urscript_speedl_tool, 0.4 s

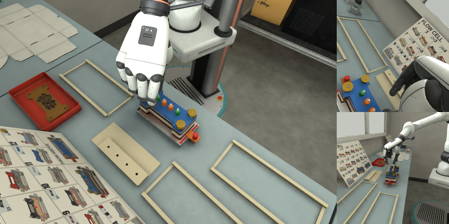R -26 415 351, -1 100 1, -24 1 -97, 17, tips 21 39 176, 22 94 178, 9 62 105, -14 57 94, -30 55 85. Base. Camera 561, 2 82 58, 100 -2 0

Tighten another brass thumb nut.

speedl(in_tool([-0.033, -0.016, -0.001, -0.01, 0.01, -0.80]), a=5)
rq_move(222)
set_thumb([0.000, 0.000, 0.000])
set_index([0.000, 0.000, 0.000])
set_middle([0.000, 0.000, 0.000])
set_ring([0.000, 0.000, 0.000])
set_little([0.000, 0.000, 0.000])
set_base([0.000, 0.000, 0.000])
